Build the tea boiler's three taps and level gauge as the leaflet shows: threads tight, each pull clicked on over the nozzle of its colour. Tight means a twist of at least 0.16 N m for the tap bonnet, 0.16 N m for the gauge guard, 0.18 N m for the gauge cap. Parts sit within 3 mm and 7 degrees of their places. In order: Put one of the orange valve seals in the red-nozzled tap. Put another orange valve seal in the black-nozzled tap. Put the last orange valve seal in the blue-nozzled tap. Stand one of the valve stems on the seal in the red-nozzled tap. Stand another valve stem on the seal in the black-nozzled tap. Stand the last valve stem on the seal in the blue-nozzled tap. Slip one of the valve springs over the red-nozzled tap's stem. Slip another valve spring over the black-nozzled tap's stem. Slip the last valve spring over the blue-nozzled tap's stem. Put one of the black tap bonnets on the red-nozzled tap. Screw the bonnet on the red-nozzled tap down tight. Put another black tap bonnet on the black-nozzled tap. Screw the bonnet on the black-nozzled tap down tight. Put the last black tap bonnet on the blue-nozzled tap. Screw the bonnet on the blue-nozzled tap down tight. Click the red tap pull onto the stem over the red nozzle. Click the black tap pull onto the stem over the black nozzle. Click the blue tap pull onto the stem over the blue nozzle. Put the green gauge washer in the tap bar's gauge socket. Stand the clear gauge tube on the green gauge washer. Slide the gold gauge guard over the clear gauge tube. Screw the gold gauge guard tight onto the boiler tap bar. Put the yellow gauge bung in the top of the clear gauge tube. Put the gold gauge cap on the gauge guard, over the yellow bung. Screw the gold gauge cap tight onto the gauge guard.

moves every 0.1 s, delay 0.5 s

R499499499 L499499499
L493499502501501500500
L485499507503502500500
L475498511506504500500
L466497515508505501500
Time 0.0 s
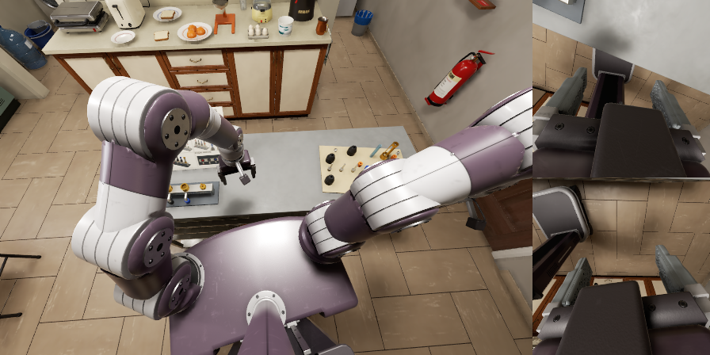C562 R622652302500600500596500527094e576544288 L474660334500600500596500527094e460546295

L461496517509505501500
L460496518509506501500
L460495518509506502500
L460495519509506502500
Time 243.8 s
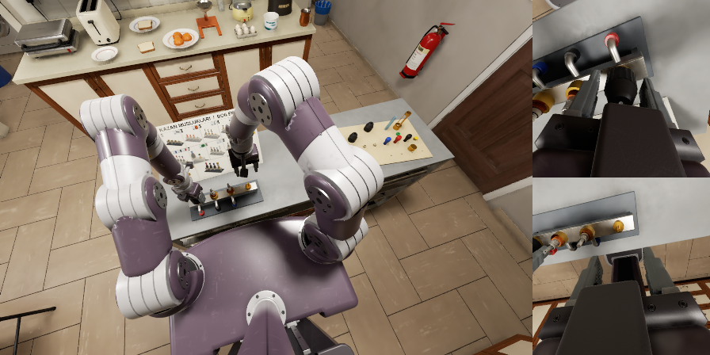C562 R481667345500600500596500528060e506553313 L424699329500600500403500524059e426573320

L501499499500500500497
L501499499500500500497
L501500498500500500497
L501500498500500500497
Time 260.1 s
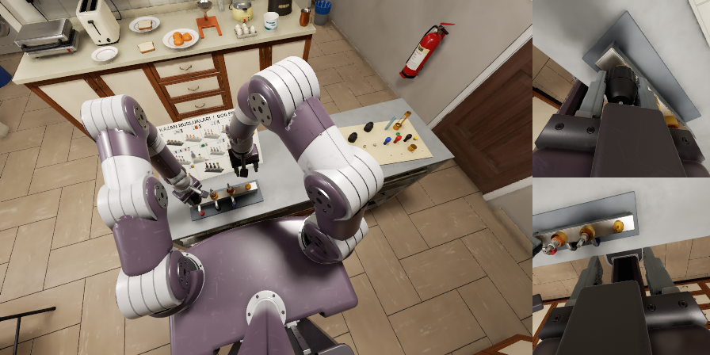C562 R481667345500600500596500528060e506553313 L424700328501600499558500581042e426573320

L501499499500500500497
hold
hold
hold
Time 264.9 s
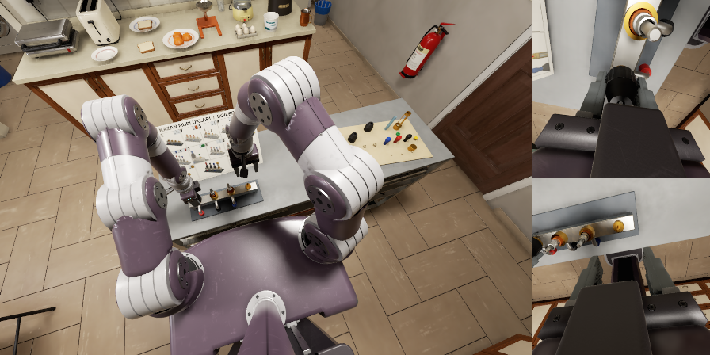C562 R481667344500600500596500528060e506552313 L424700328500600499531500405041e426573320

L502499498500537499500
L502499498500538500500
L501499498500538500500
L501499498500537500500
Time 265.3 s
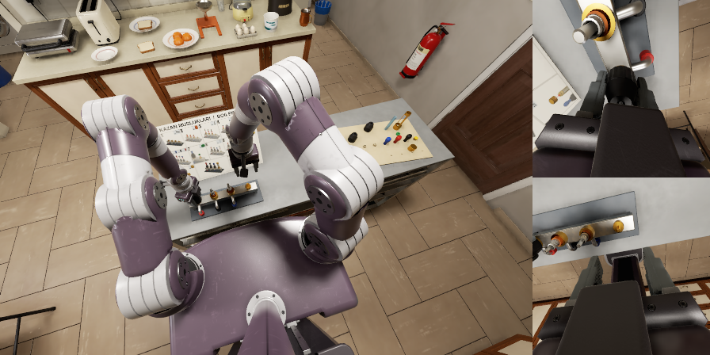C562 R481667344500600500596500528060e506553313 L424700329500600500473500404041e426573320

L501499498500537500500
L501499498500538499500
L501499498500537500500
L501499498500529500500
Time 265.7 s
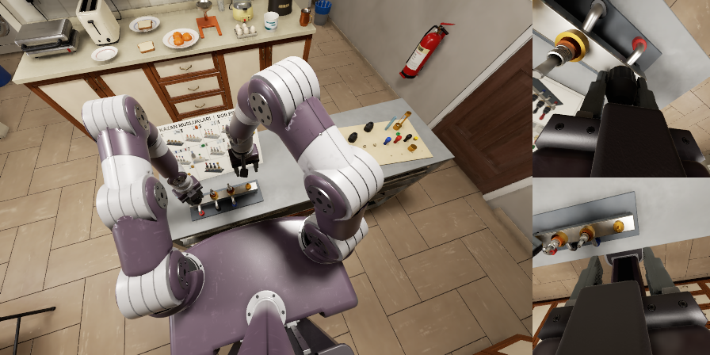C562 R481667344500600500596500528060e506552313 L424700329500600500424500435041e427573320

L501500498500488500500
L500500498
hold
hold
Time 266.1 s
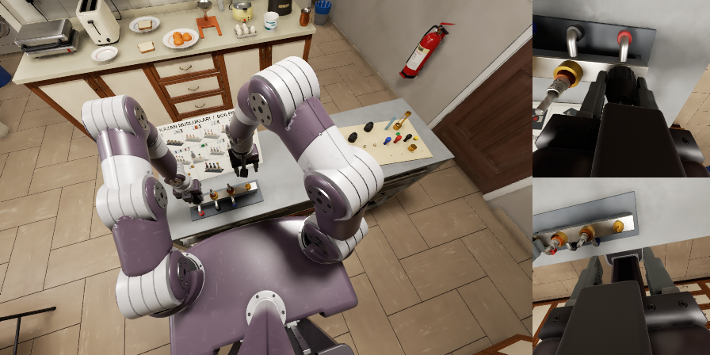C562 R481667344500600500596500528060e506553313 L424700329500600500401500486042e426573320

hold
L501500499500500500520
hold
hold
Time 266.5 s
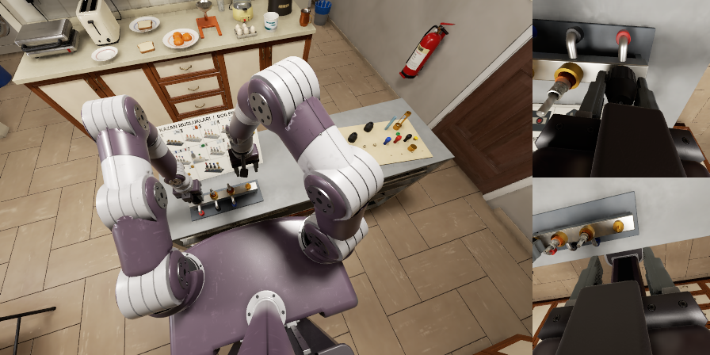C562 R481667345500600500596500528060e506553313 L424700329500600500401500483042e426573320

L500499498
hold
L501499499
hold
hold
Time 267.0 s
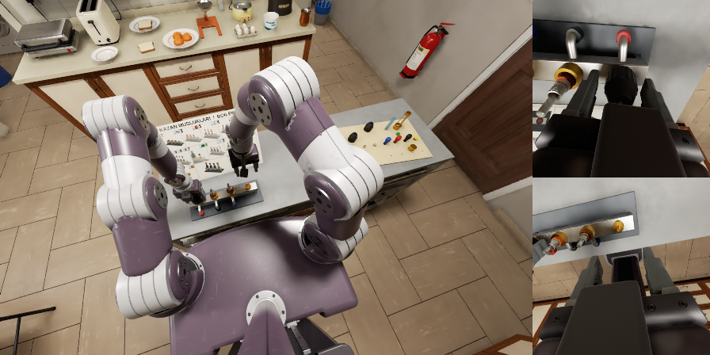C562 R481667345500600500596500528060e506553313 L424700329500600500401500483062e426573320

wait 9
L501499498500494500500
L501499498500482500500
L501500498500473500500
L500500498500470500500
L500499498500470500500
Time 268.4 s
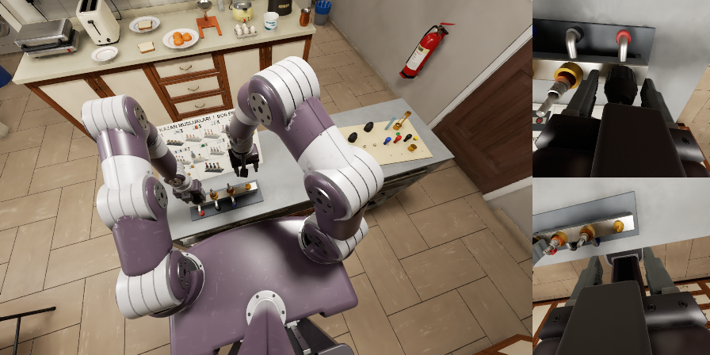C562 R481667345500600500596500528060e506553313 L424700329500600500401500483062e426573320

L501499499500470501500
L502500499500470501500
L501500498500470500500
L501499498500470500500
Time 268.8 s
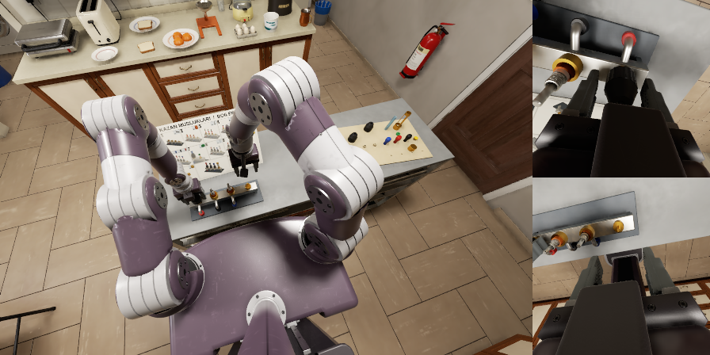C562 R481667345500600500596500528060e506553313 L424700329500600500408500460062e426573320

L501499498500476500500
L501500498500488500500
hold
hold
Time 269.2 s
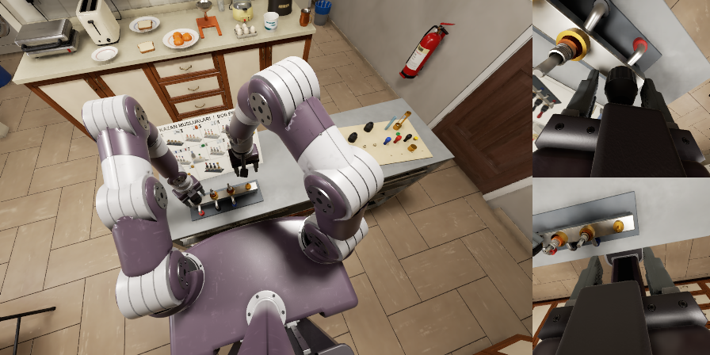C562 R481667345500600500596500528060e506553313 L424700329500600500436500423062e427573320

hold
hold
hold
hold
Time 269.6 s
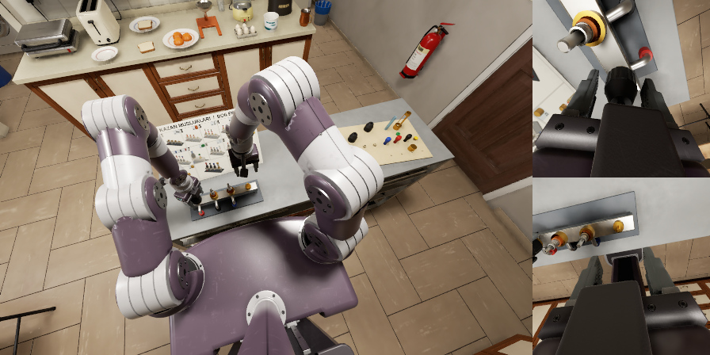C562 R481667345500600500596500528060e506553313 L424700329500600500466500406062e427573320

L500499499500500500497
hold
L501499498500500500497
hold
L501499499500500500497
hold
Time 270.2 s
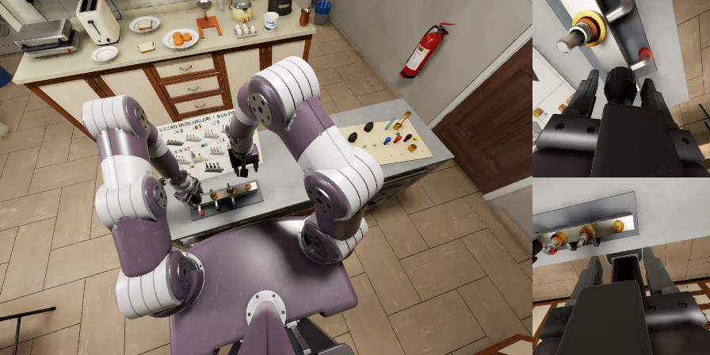C562 R481667345500600500596500528060e506553313 L424700329500600500466500406061e427573320

L501500499500500500497
hold
L501499499500500500497
hold
